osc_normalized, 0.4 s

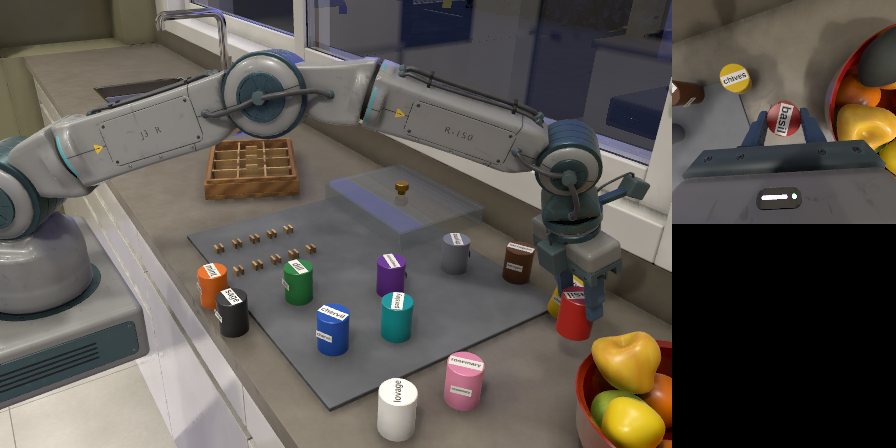R 655 -480 104, 30 -7 -95, -24 -97 0, 45. Base. Camera 12 -847 563, 49 74 -46, 83 -56 0

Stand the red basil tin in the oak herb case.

[-0.038, 0.166, 0.260, 0.004, 0.002, 0.027, 0.37, 0.000, 0.000, 0.000]
